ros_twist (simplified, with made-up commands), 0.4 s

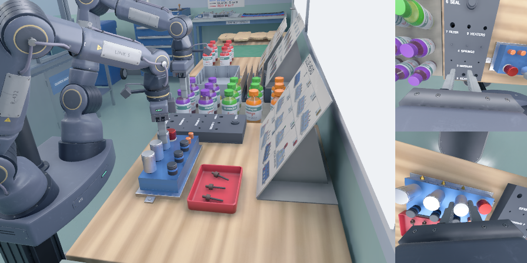R 400 69 55, 0 0 -100, -33 94 0, 33. L 409 310 107, 0 0 -100, 0 -100 0, 28. Base. Camera 720 -724 475, -23 87 -44, 97 23 -7

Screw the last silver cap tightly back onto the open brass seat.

right_twist: {linear: {x: -0.001, y: 0.001, z: -0.001}, angular: {x: 0.00, y: 0.01, z: -2.09}}
right_gripper: {position: 0.000}
left_twist: {linear: {x: 0.000, y: 0.000, z: 0.000}, angular: {x: 0.00, y: 0.00, z: 0.00}}
left_gripper: {position: 0.028}
cmd_vel: {linear: {x: 0.000, y: 0.000}, angular: {z: 0.000}}
